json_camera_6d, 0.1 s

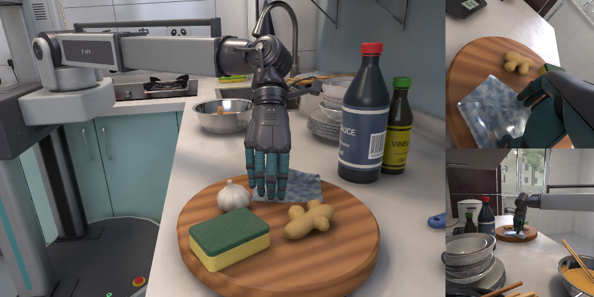R 99 59 578, 5 92 39, -15 40 -91, 58, tips 15 13 122, 21 87 122, 4 86 122, -12 82 119, -27 83 106. Camera 1141, -6 -93 -36
{"arm": {"position": [0.099, 0.059, 0.578], "rotation": [0.988, 0.012, -0.153, -0.145, 0.396, -0.907], "gripper": 0.058, "thumb": [0.015, 0.013, 0.122], "index": [0.021, 0.087, 0.122], "middle": [0.004, 0.086, 0.122], "ring": [-0.012, 0.082, 0.119], "little": [-0.027, 0.083, 0.106]}}

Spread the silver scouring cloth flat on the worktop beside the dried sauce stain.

{"arm": {"position": [0.099, 0.061, 0.582], "rotation": [0.988, 0.011, -0.153, -0.144, 0.402, -0.904], "gripper": 0.085, "thumb": [0.015, 0.001, 0.122], "index": [0.021, 0.104, 0.119], "middle": [0.004, 0.107, 0.120], "ring": [-0.012, 0.093, 0.119], "little": [-0.028, 0.093, 0.103]}}
